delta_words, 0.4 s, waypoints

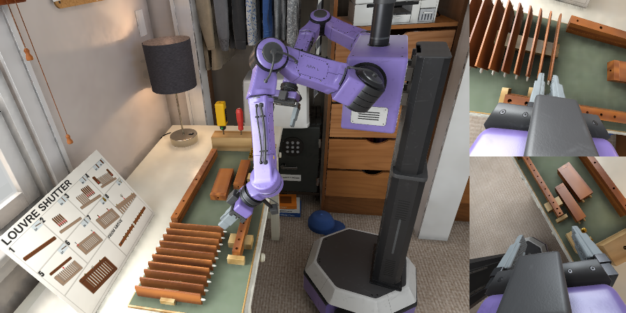R 135 544 1180, -33 77 -55, -85 1 52, 94. L -87 665 750, -63 77 12, 18 -1 98, 16. Base. Camera 746, -4 50 86, 100 9 0

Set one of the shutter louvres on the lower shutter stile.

R right 0 L left 21 down 16 away 12 cw 1 B500500500
